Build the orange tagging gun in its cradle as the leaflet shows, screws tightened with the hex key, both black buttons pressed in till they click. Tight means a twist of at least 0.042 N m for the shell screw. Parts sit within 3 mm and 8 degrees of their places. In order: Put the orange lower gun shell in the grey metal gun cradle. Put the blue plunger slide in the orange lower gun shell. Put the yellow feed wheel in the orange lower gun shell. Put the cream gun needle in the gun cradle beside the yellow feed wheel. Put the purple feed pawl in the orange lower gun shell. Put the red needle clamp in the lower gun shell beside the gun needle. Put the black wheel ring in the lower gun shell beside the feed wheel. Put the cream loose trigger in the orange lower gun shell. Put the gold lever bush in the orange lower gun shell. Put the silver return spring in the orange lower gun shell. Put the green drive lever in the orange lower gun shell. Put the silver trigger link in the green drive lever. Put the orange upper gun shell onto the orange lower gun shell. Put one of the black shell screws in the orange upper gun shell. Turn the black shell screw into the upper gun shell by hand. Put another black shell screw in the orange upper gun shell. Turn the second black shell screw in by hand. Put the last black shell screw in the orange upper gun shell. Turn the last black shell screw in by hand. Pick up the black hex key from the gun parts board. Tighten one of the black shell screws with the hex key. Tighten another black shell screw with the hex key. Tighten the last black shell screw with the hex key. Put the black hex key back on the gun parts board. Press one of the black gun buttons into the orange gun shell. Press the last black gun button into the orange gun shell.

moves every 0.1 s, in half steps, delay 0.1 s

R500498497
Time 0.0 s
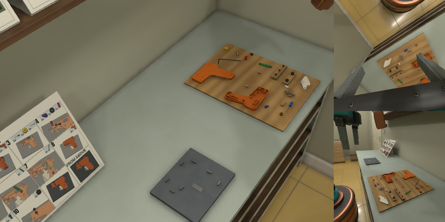C547 R638688494500600500415500447110

R499498498
R492498499
R480500504
R462502508
R446504513
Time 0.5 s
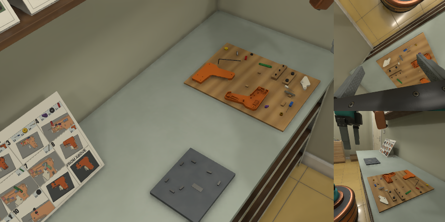C547 R636689495500600500415500447110

R429506514500498500500
R415508516
R402510516
R392510514501498502500
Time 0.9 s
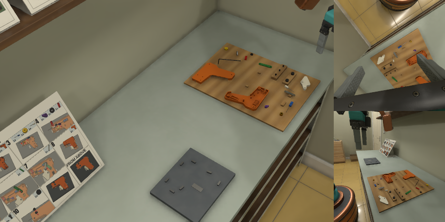C547 R623690498500600500416500446110

R387510510
R384510505
R385510502500498500500
R389510498
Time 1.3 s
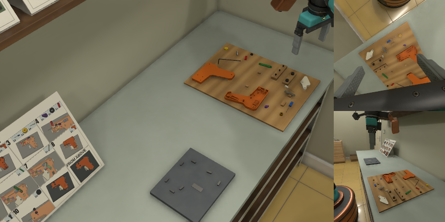C547 R604692499501600500416500446110

R397510494
R410510491500498503500
R426508491
R444504492
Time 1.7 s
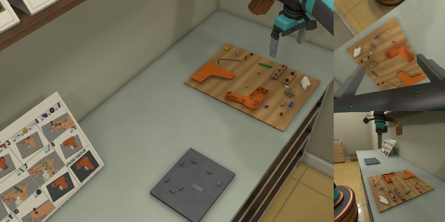C547 R588694499500600500417500445110

R461502493
hold
hold
hold
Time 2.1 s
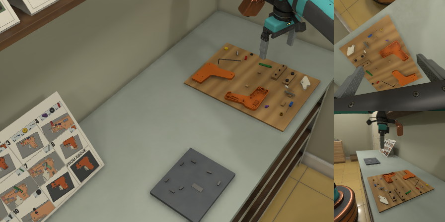C547 R583695498500600500417500445110

hold
hold
hold
R502496496
hold
hold
R500496497
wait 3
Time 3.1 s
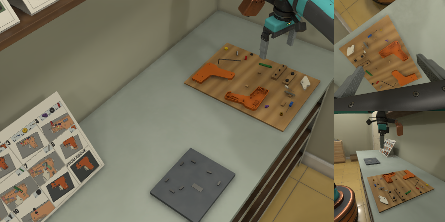C547 R583694498500600500417500445110

R500518503500512500460
R499540511500526500460
R497578521500548500460
R494604531500564500473
R494626536500576500500
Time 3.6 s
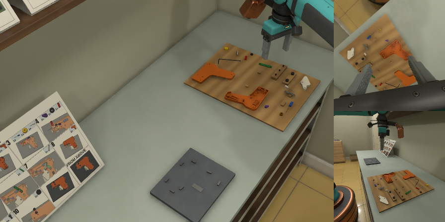C547 R583705501500600500407500464060

R493634539502582499500
R492638540502584499500
R493636539502584499500
R494634536500582500500
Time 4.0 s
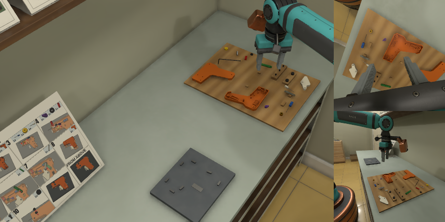C547 R582725507500600500400500505060

R495630532500580500500
R496616524502570499500
R497598518502560499500
R498574510503542500500
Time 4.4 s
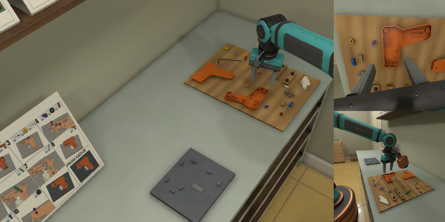C547 R581746513500600499412501547060

R500552503501526502500
R500528500501512502500
R500512497
hold
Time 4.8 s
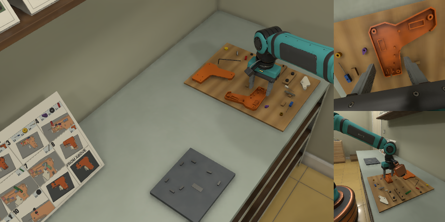C547 R580755513500600500420500561060

hold
hold
R502508499
R500518500
R500526500
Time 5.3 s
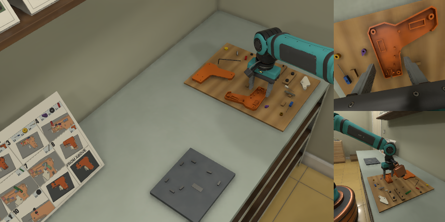C547 R580756513500600500421500561060

R500524500
R500520497
R500514497
R500508497
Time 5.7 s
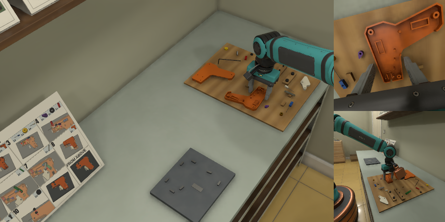C547 R580760514500600500420500561060

hold
R502500499
R502498499500500500486
hold
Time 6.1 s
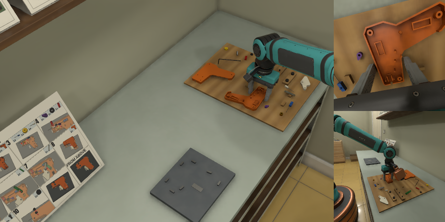C547 R580761514500600500420500561060

R499498498
hold
hold
R500492497500500500494
R502488499
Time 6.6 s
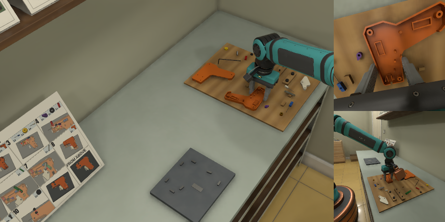C547 R580761514500600500420500561051

R502478499
R502472499
R500468497
R500470497
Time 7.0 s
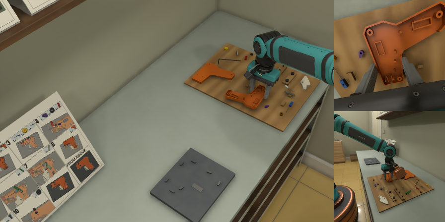C547 R581757514500600500420500561051

hold
hold
hold
hold
R496480495500488500500
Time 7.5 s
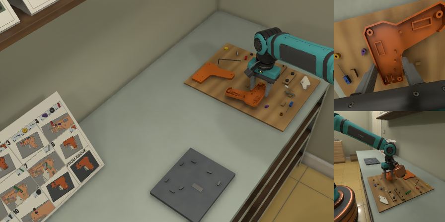C547 R580755514500600500420500561051

R490464488500472500500
R471454465500450500500
R452458439500434500500
R431470417501422502500
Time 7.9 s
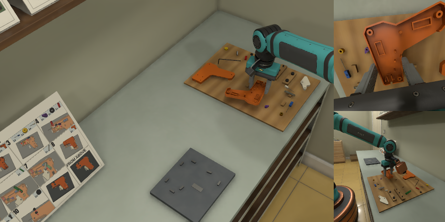C547 R577750509500600500409500541051

R422482406501414502500
R419492401498412501500
R419496401498412501500
R419498401498412501500
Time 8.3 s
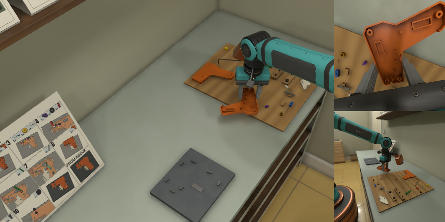C547 R564748494501600500400501493051

R419498401500412503500
R419496401498412501500
R419498401498412501500
R419498401498412501500
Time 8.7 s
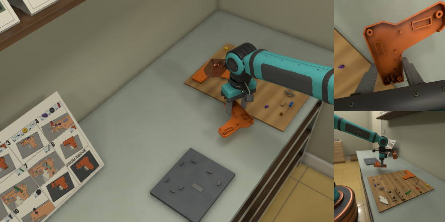C547 R549748476501600500420501440051

R419498401498412501500
R419498401498412501500
R420498403498412501500
R420498403498412501500
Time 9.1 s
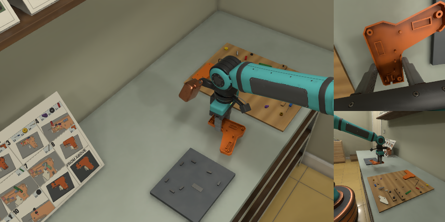C547 R537748462501600501454501411051

R421498402498412501500
R420498400498412501500
R419498401498412501500
R419498401497412500500
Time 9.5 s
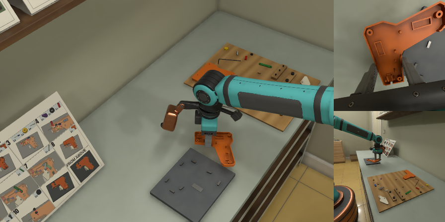C547 R523747446500600501503501400051

R420500403497412500500
R421500404497414500500
R424500407498418501500
R433500418498426501500
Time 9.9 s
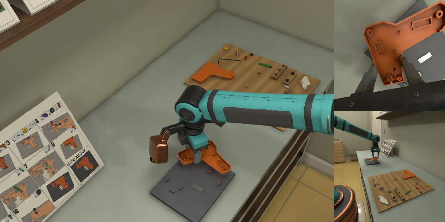C547 R510748431501600501550500414051

R443502431498438501500
R458506449497454500500
R469510463497470500500
R485508479
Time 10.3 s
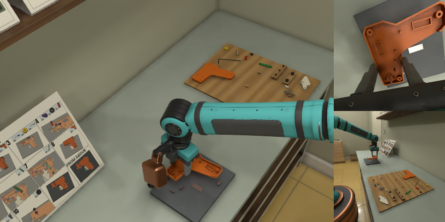C547 R502749421501600500574500433051

hold
hold
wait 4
R504496502
hold
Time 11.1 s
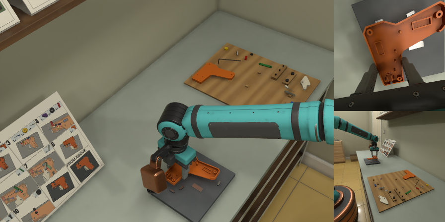C547 R501750420501600500576499435051

hold
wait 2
R506506495
R508516491501498502500
R508524491
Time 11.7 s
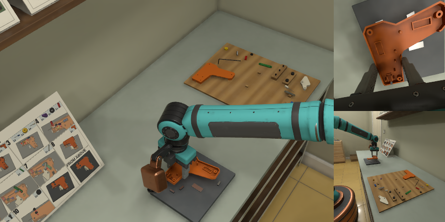C547 R501750420501600500576499434051

R506526495
R504522499500500500500
R503518500
hold
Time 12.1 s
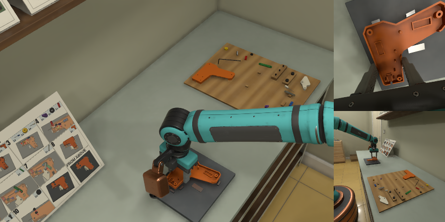C547 R502755419500600500576500435051

hold
hold
hold
R504500499500500497500
R506502501501500494500
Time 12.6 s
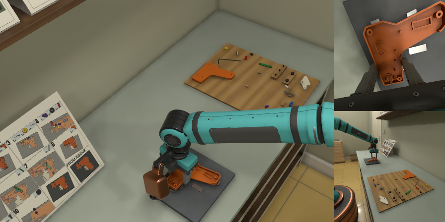C547 R502756419500600500576500435051

R506506501501500492500
R503506500
R503506500
R500502500
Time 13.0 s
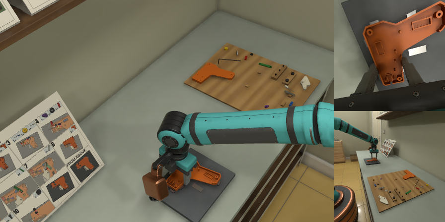C547 R502757419504600500576497435051

R499500498
R496500498
R496500498
hold
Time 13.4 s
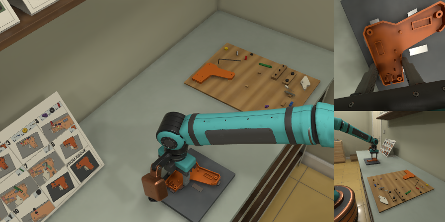C547 R502758419504600500576497435051

R500502500498500504500
R502502499501500507500
R503506500499500508500
R504504499501500507500
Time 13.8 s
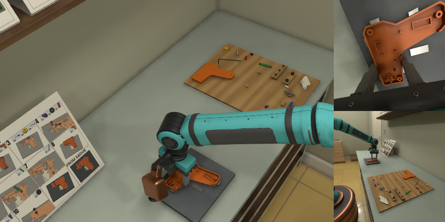C547 R502758419502600500576499435051

R504504499
hold
hold
hold
R503498500500500500514
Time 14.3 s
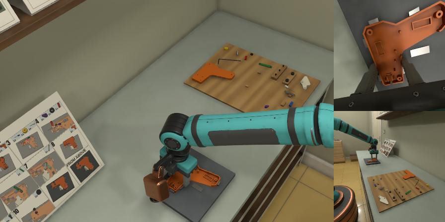C547 R502759419500600500576500435051

R503498500500500500503
R503496500
R502492499
R502484499
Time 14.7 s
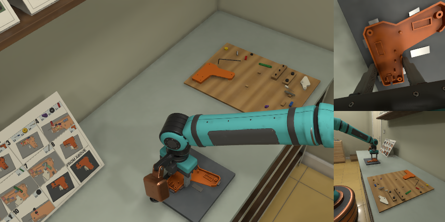C547 R502759419501600500576500435054

R502474499
R507456505501504502500
R517432512501514502500
R541422531500524500477
